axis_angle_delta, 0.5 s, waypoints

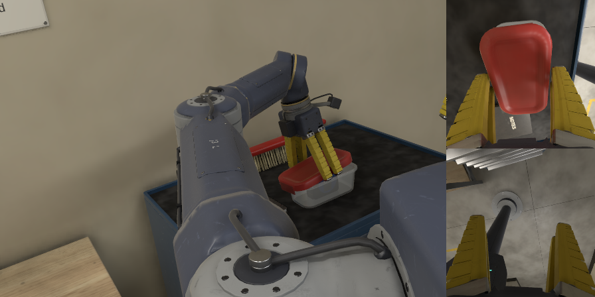R 429 -123 1255, 0 0 -100, 16 -99 0, 110. L 776 96 1025, -5 -18 -98, -87 -48 13, 99. Camera -229 235 1541, 92 6 -39, 0 -99 -14

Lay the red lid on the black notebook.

right position: 0.0 0.0 0.0
left position: 0.0 0.0 0.0; rotation: -0.01 0.07 1.00 0.2; gripper: 7.4
